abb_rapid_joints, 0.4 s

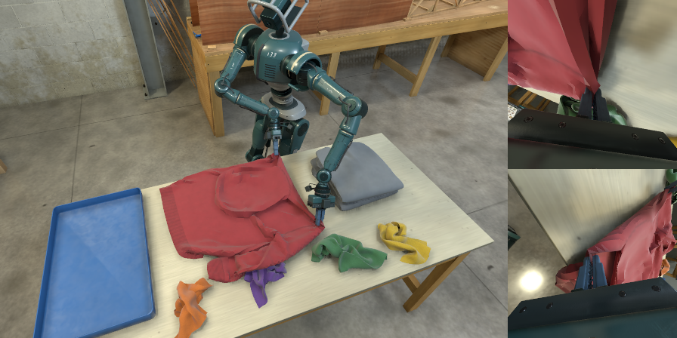R joints 61 -18 -123 97 -163 63 -10, 205 231 857, 32 55 -77, 33 70 64, 4. L joints 77 88 -130 82 -150 21 -55, 331 682 840, 39 42 -82, -90 35 -25, 4. Torso joints 490. Base. Camera 1028 1147 1938, -42 -57 -70, -81 59 0
T_ROB_R: MoveAbsJ [60.8,-17.5,-122.6,97.0,-163.1,62.8,-9.9], vmax, fine, tool0;
T_ROB_R: g_MoveTo 3.9;
T_ROB_L: MoveAbsJ [76.6,88.1,-130.0,81.7,-149.7,21.2,-55.0], vmax, fine, tool0;
T_ROB_L: g_MoveTo 4.4;
Set_torso [490.2];
Set_base [0.0,0.0,0.0];

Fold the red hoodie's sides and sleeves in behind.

T_ROB_R: MoveAbsJ [60.9,-17.4,-122.6,97.1,-162.8,62.7,-10.1], vmax, fine, tool0;
T_ROB_R: g_MoveTo 0.0;
T_ROB_L: MoveAbsJ [75.8,88.0,-130.3,81.6,-151.5,21.5,-52.5], vmax, fine, tool0;
T_ROB_L: g_MoveTo 1.0;
Set_base [-0.1,0.0,0.0];
